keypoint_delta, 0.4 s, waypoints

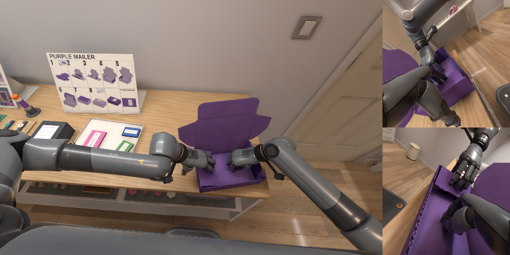R 187 665 271, -6 100 1, -99 -6 14, 0, tips 15 46 122, 24 51 125, 6 51 124, -13 52 121. L 23 614 241, 1 100 0, -99 1 -14, 91, tips 17 4 124, 29 -103 124, 6 -103 124, -18 -102 121. Base. Camera 1504, 0 81 59, 100 0 0

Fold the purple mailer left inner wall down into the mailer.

R501508500501500499501500499t504516493i499490496m500494497r500500500 L503505502522500502476501496t500479499i499504500m500502500r502519500 B500500500
